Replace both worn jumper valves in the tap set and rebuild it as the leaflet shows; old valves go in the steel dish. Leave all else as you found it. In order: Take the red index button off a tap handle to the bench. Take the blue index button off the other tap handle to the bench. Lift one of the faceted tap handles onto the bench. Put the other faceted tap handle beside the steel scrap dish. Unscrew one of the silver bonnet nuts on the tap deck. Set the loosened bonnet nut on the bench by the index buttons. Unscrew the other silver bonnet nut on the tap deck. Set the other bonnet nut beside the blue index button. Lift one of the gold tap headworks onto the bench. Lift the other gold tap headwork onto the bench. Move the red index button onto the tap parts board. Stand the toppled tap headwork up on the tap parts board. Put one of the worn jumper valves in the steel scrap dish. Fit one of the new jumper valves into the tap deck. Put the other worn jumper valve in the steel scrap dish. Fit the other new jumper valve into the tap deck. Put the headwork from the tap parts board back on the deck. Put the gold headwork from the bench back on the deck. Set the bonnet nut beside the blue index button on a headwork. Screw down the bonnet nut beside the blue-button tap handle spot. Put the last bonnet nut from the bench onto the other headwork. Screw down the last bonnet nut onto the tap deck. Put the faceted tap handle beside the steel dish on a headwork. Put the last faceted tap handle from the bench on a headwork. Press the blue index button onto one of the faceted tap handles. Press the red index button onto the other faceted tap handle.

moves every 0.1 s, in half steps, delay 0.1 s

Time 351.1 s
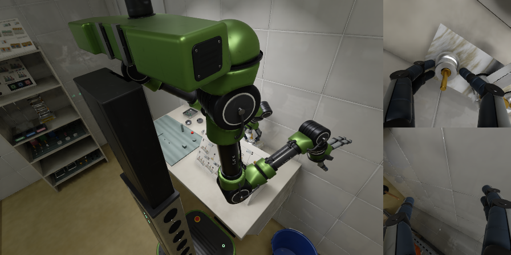C538 R635663387582550527543414529126t500425646i512574647m488574647e521652350 L572710474508600497408509539046t500532645i512469647m488469647e506622447

Lt500495500i500506500m500505500
Lt500495500i500506500m500505500
Lt500499500i500502499m500501500
Lt500494498i500506498m500505498
Lt500487496i500510497m500510497
L496498500500504500500t500483494i500514496m500513496
L497498499498522501500t500485495
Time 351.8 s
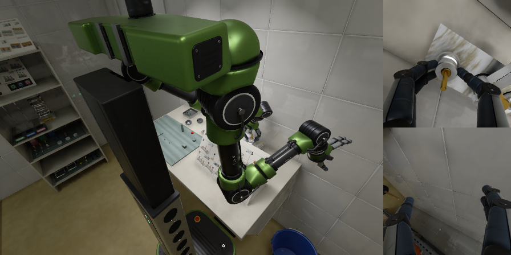C538 R635663387582550527543414529126t500425646i512574647m488574647e521652350 L572710474508600497408509539034t500526645i512475647m488474647e506622447

L498498501498548501500t500485495i500515496m500513496
L498498501500584500500
L498498501500614500500i500514496
L498498501502636499500
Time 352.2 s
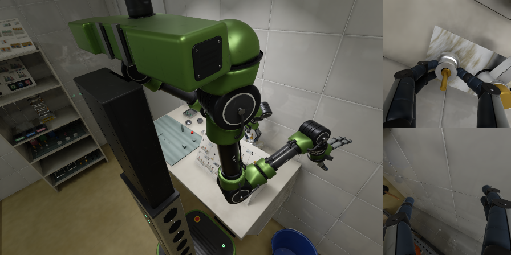C538 R635663387582550527543414529126t500425646i512574647m488574647e521652350 L572710474507600494418509556033t500525645i512475647m488475646e504624446

L498498501502648499500
L500498500502656499500
L500498500502658499500
L500498500501658497500
